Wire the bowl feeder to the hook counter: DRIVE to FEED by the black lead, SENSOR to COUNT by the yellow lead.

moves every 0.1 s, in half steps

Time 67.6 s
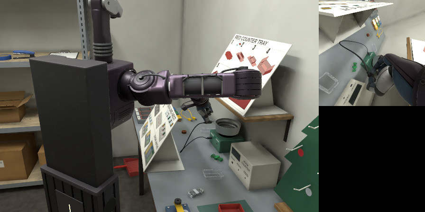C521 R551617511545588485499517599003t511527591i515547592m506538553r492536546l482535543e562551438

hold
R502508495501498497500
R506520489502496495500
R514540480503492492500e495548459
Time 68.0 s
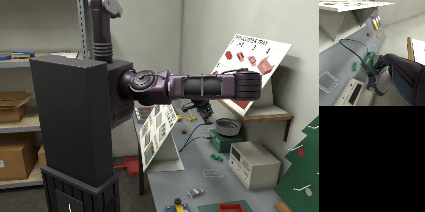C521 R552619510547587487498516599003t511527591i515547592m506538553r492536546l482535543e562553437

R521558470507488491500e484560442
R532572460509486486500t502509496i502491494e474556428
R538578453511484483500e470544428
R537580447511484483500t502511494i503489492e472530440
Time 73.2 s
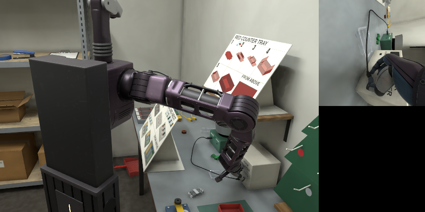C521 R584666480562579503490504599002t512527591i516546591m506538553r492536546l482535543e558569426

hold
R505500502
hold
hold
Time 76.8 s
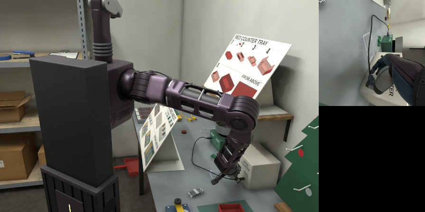C521 R580667478563578504490503599000t515531591i516548592m505537563r492533555l483532550e558570425

R506500504i500500499
R508500505
R508500505
R508498505
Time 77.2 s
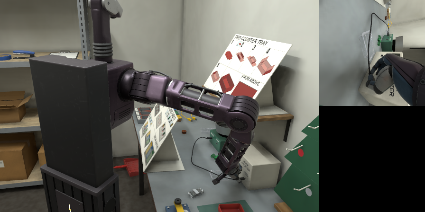C521 R582667478563578504490503599000t515531591i516547591m505536563r492533555l483532550e558570426

R512498504i500500501
R517498504
R521498505
R524498506t499504498i500498500m500500498r500501499l500501499
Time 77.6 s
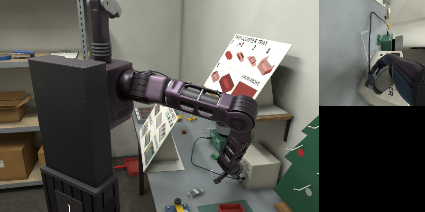C521 R583667479562578504490503599000t516531591i516546590m505536563r492533555l483532550e558570426

R523498504t499505497i500498499m500500497r500500498l500500498
R521498505t499506497i500497499r500500497
R521500505t499507497m500500497l500500498
R519500505m500500497r500500498l500500498
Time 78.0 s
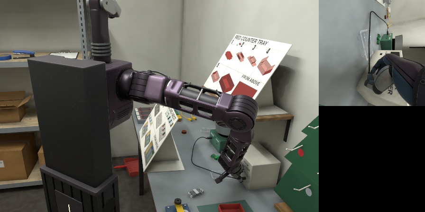C521 R584666479562578504490503599000t518531590i516546588m505537559r492533553l482533548e558570426

Rr500501498
Ri500497501l500501499
hold
R519502505
hold
R522504506
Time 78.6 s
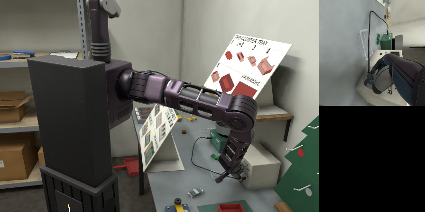C521 R584666479562578504490504599000t519531590i516546588m505537557r492534551l482534546e558570426

hold
R524504506
hold
R526504505
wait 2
R524506506t495505499i500499502
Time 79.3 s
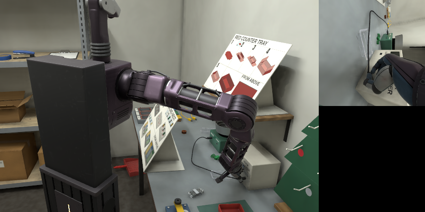C521 R584666479562578504490504599000t520530589i516545588m505537557r492534551l482534546e558570426

hold
hold
R526504505t497503500m500500501r500500501l500500501
R528504506t499501500i500500501l500500501
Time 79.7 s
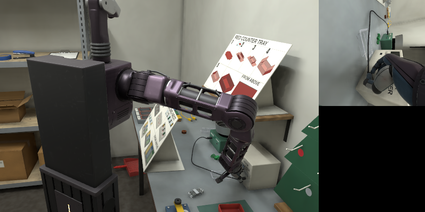C521 R584667479562578504490504599000t521530589i516545587m505537557r492534551l482534546e558570426

Rt500499500i500501500m500500499r500500499l500500499
R524504506t498496501i499504501m500500499r500500499l500500499
R517498506t497494502i499507502
R510490505t494491504i498512505m500500502r500500502l500500502
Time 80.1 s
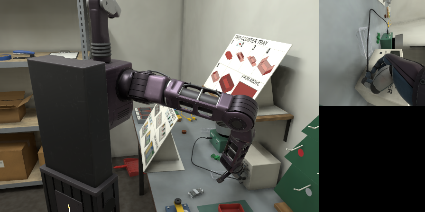C521 R586666479562578504490504599000t525529587i517546586m505537557r492534551l482534546e558570426

R500476504t491490504i497513506r500499502l500499504
R484462504t490490504i499506504m500500504r500499503l500499505
R466456507t491496502
R453456506t496501500i500499500m500500503r500500502
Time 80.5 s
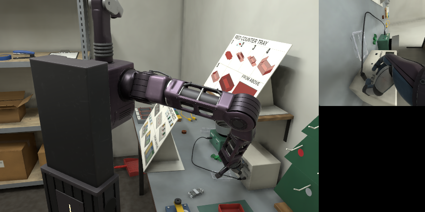C521 R583660480563578504490503599015t515519591i515557592m505536561r492533554l482533550e556566421

R458464503t499503499l500501500
R471478503l500500499
R486490501
hold
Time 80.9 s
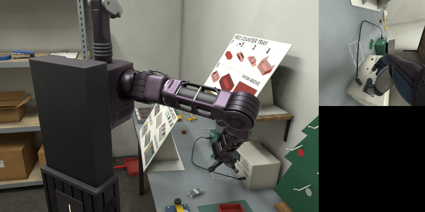C521 R577655480563578504490503599012t514522590i514557591m505536562r492534555l482533550e554564417

hold
hold
B502501500
B506504501
B513509503
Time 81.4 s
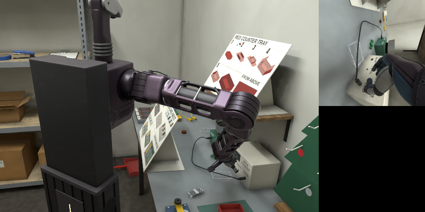C521 R577655480563578504490503599012t514522590i514557591m505536562r492534555l482533550e554564418

B520515505
B527520507
B533524508
B538527509
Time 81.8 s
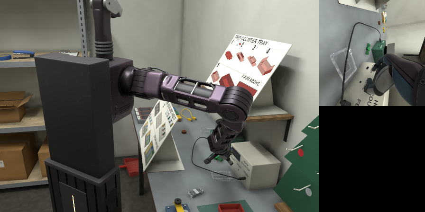C521 R575655494563578505488503599012t514522590i514557591m505536562r492534555l482533550e553564433

B543531510
B548535512
B552538512
B556541513
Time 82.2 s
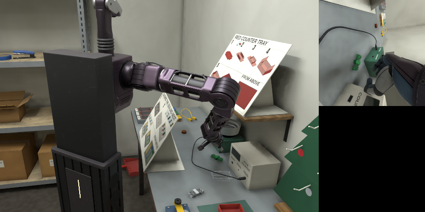C521 R571655525563578507485503599012t514522590i514557591m505536562r492534555l482533550e551564460

B558542514
B558543514
B559544514
B559543514
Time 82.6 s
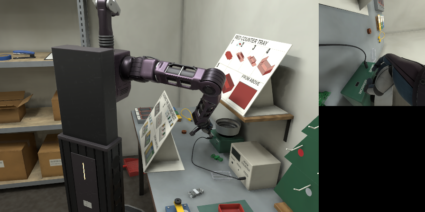C521 R565655556562578509482503598012t514522590i514557591m505536562r492534555l482533550e547564495

B559543514
B556541513
B554539513
B549536512
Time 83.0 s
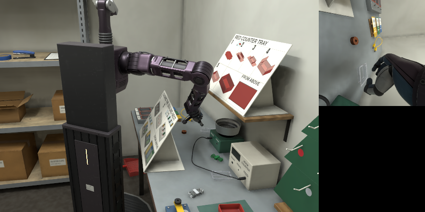C521 R557655595562578512477504597012t514522590i514557591m505536562r492534555l482533550e543564528

B546534511
B541530510
B536526509
B529521507
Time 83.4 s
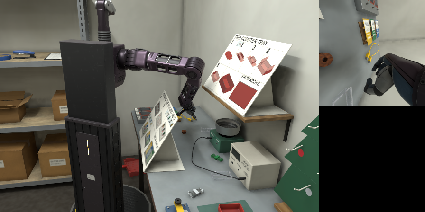C521 R550655620561578513474504597012t514522590i514557591m505536562r492534555l482533550e538564553

B523516505
B517512504
B510507503
hold
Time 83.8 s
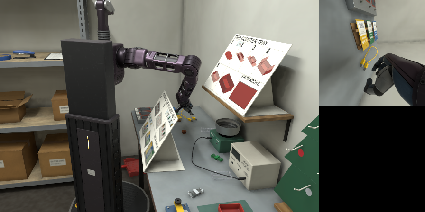C521 R547655630561578514473504596012t514522590i514557591m505536562r492534555l482533550e536564563

hold
hold
hold
hold
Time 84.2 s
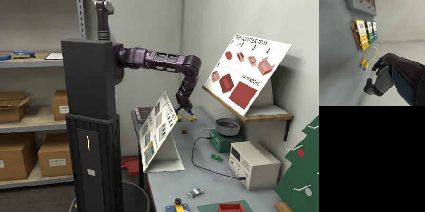C521 R547655630561578515473503596012t514522590i514557591m505536562r492534555l482533550e536564563

hold
hold
hold
R499500506500506500500
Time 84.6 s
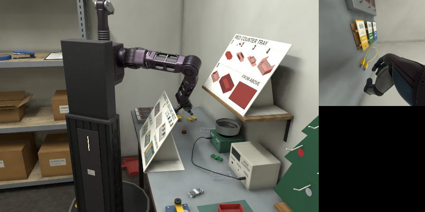C521 R547655630561578515473503596012t514522590i514557591m505536562r492534555l482533550e536564563

R500502512500514500500
R502504518498528502500
R505508525499540504500
R506510531499548504500
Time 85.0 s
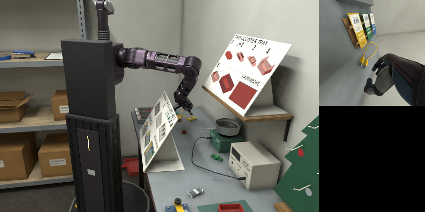C521 R548656633561579503491503600012t514522590i514557591m505536562r492534555l482533550e537566569

R507510535499554504500
R506510538499558504500
R506510538499558504500
R507510537499556504500
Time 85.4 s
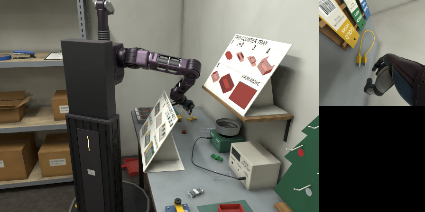C521 R549658639556581482525504597012t514522590i514557591m505536562r492534555l482533550e540572583

R509510537499558504500
R509510535499558504500e496520580
R509510535498556502500
R509508533498552502500
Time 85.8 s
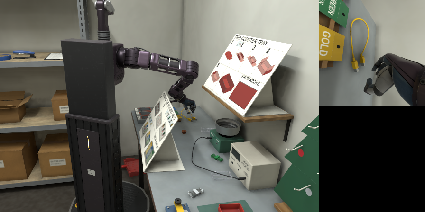C521 R551661646541582461561506579012t514522590i514557591m505536562r492534555l482533550e539577598

R507508527499546504500
R506504519498534502500
R502502512498520502500e493502528
R501500506500510500500e497496517
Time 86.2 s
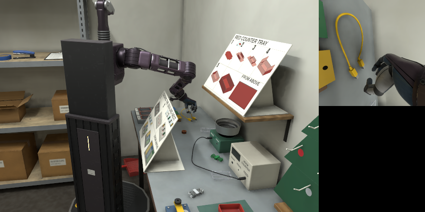C521 R553662651525583450582509557012t514522590i514557591m505536562r492534555l482533550e537579607

hold
hold
hold
R492510502497498496500
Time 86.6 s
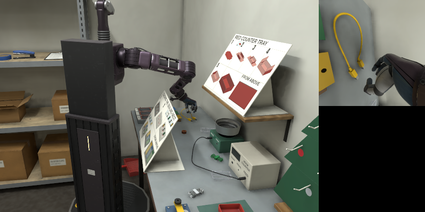C521 R553662651525583450583509555012t514522590i514557591m505536562r492534555l482533550e537579608

R488524502495498493500
R484542503492498489500e480524543
R482550502491496487500e475528548
R484546503494496491500e477530537
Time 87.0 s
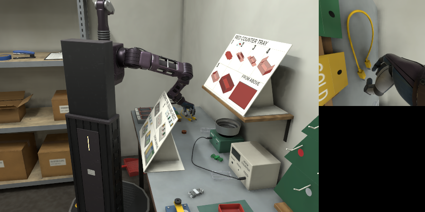C521 R551670651531578446582506556012t514522590i514557591m505536562r492534555l482533550e533584616

R490536500497498495500e482528522
R494522501
R496520499i500501501
hold
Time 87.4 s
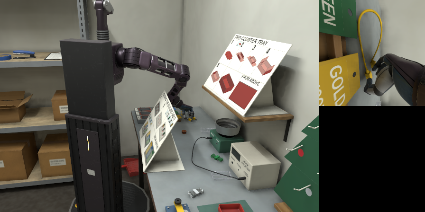C521 R550673651535577446582503557012t514522590i514557591m505536562r492534555l482533550e531587619

hold
Rt500504500i500497501
hold
Rt500504500i500497501
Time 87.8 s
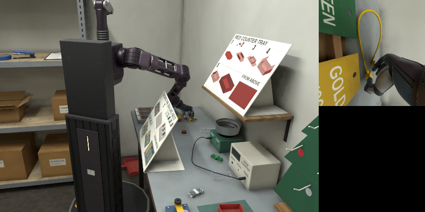C521 R550674652535577447582501557009t514525590i514556591m505536562r492534555l482533550e531587618

R496518499i500496501
hold
Rt501502500
Rt500499500i500499500
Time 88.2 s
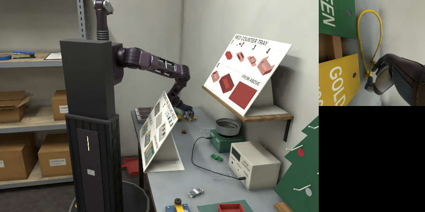C521 R550673652535577447582501557006t514527590i514554591m505536562r492534555l482533550e531587618

Rt501502499i501497499m500500498r500500499l500500499
Rt501505497i501497499m500500497r500500497l501500498
hold
Rt500505498i500496499m500500497l501500498
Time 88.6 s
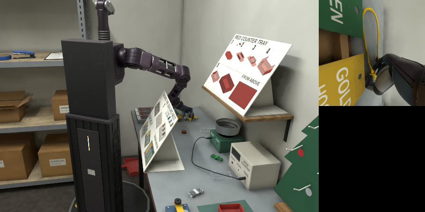C521 R550676652534577445582505557002t515529589i516551590m506536560r492534553l483533548e530588619

Rm500500497r500500498l500500498
Rt500503499i500497499r500500498
Rt500501500i500498500m500500497r500500498l500500498
Rr499501498l500501498
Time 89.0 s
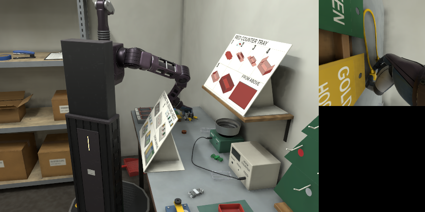C521 R550676652533577445582505557002t515529589i515551591m506536557r492533550l482533546e530588619

Rt500502500m500501499l500501499
Ri500497499
hold
hold
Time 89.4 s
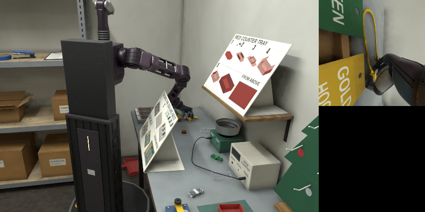C521 R550676652533577445582505557002t515529590i515550591m506537555r491534549l482534545e530588619

hold
Rt501505498i501495498r500501500
R498498500t501506497m500500499r500501499l500501499
Ri501494497m500500498
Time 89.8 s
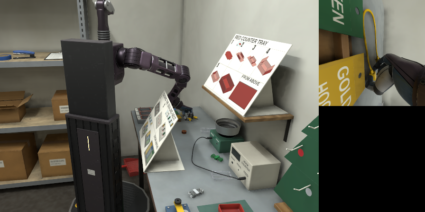C521 R550676652533577445582505557002t515529590i515550591m506537555r492535549l482534545e530588619

R498496500r500501498l500501498
Rt500506497
Rm500500499r500501499
R500498500
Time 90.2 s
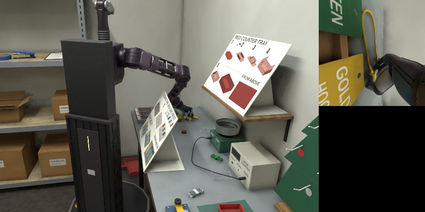C521 R550675652533577445582505557002t515529590i515550591m506537553r492536547l482535543e530588619

hold
R498498500
hold
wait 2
R498492500
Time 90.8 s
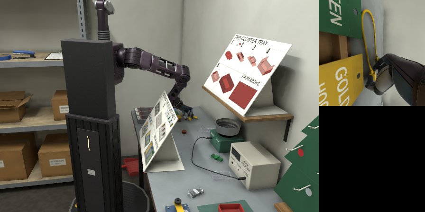C521 R550675652533577445582505557002t515529590i515550591m506537553r492536547l482535543e530588619

R498484498
R498470498e510476498
R497458496498498500500e513460504
R495448493493494505500e518450496
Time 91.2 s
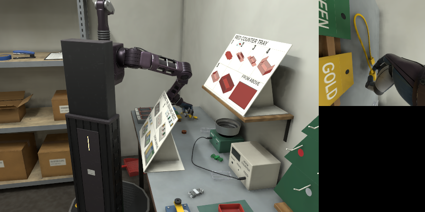C521 R550670652534577445581505558002t515529590i515550591m506537553r492536547l482535543e532583619

R489448488486488513500e520450486
R482448481478478521500t500507497i501493497
R477450476473470526500t501508496i502492496
R474452473469468529500t501510496i502491495
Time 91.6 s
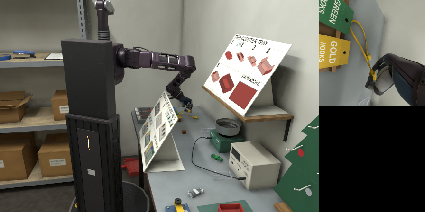C521 R546659648532573440570524567002t514529590i515550591m506537553r492536547l482535543e537573613

R474452473467468529500t501511495i502489494
R480458463467468529500t502513494i502488493
R487468447468470525500t502514492i503487492
R497482425471474520500i503487492
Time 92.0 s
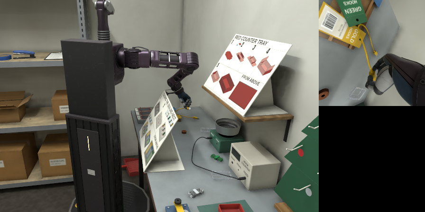C521 R542651639534565432547552572002t515529591i515550591m506537553r492536547l482535543e540566604

R504490407472478514500t501512493i502489493
R512498396474480511500t501511494i502490494e506492419
R517502391473480509500t500506497i501494497m500501499e501498412
R520504388473480509500e493508402
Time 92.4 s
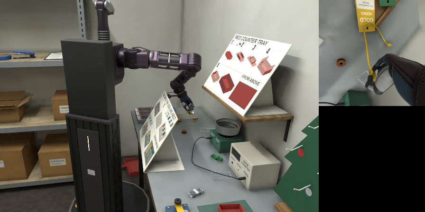C521 R545650616540553426528570566002t515529591i515550591m506538552r492536547l482535543e541565588

R522504385473478509500e485508397
R522504385473478509500
R520506386475480509500
R520508388475480507500e480484431
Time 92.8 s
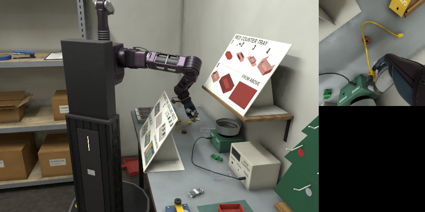C521 R550651591548543424514582555002t515529591i515550591m506538552r492536547l482535543e537565568

R520510388475480507500
R520514388475482505500
R520516388476482503500
R519516390476482501500i501493496m500500501
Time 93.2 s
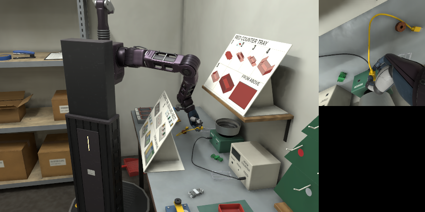C521 R555653568557531424505591541002t515529591i515550591m506538552r492536547l482535543e533562557

R520518388476484501500i501494496
R520518388478484500500t501507497i502493496
R519516390478484500500t501509496i502491495
R518514388478484500500t501510495i502490495
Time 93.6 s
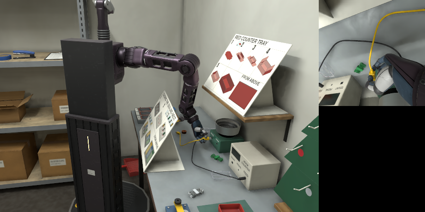C521 R560657544566519427500597525002t515529590i516550591m506538553r492536547l482535543e532561555

R520514388478484500500t501512494i502489493
R523512391480484500500t501513493i502488492
R523512402480486500500t501514493i500487492
R523510422484488499500t502514492e514540538
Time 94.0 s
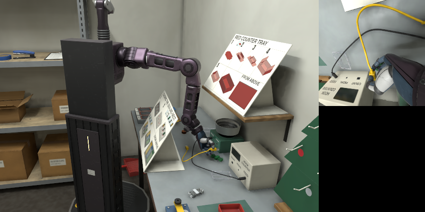C521 R565659522574508433498599510002t514530591i517550591m506538553r492536547l482535543e535565562

R522508449488492500500e504534520
R517504474e500522510
R513502491t503510495i500490494e499512506
R506500501t502506497i499493496m500500499e498506502
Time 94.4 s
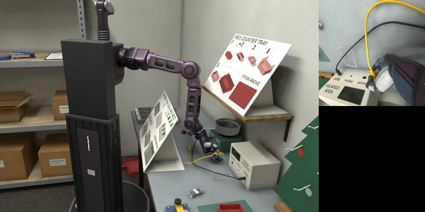C521 R569660517576506435498600507002t514529591i515550591m506538553r492536547l482535543e536569565

Re496502499
Ri501494497
hold
hold
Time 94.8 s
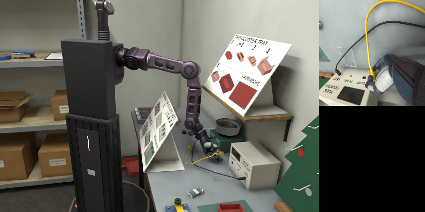C521 R569660517575506435498600507002t515529591i515550591m506538552r492536547l482535543e536569564

hold
R504504491498498498500
R510512478496496499500
R516520460492494500500e493548505
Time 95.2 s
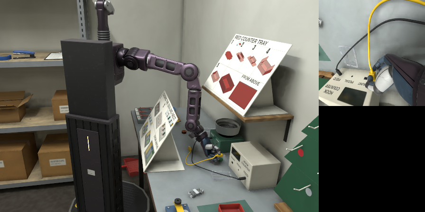C521 R570661515576505435499600505002t515529591i515550591m506538552r492536547l482535543e536572565

R522524447491494498500e488564500
R523520453491496498500t501508496i501492496m500500501e485556497
R522514475t501510495i502491495
R516506491t501511494i502490494
